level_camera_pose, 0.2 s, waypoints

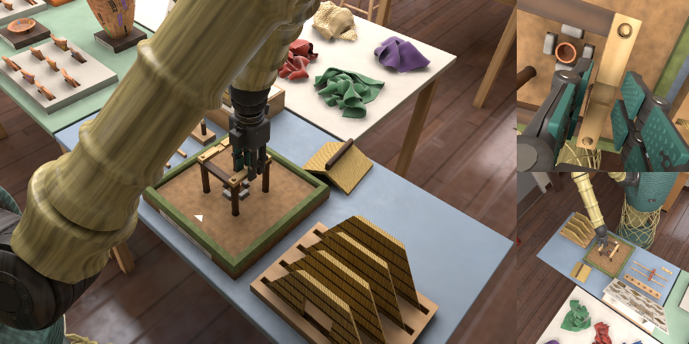R -18 746 742, 0 100 0, 72 0 -69, 30. Base. Camera 877, 0 72 70, 100 0 0
R496687436500600500572500431030 B500500500

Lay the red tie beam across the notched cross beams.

hold
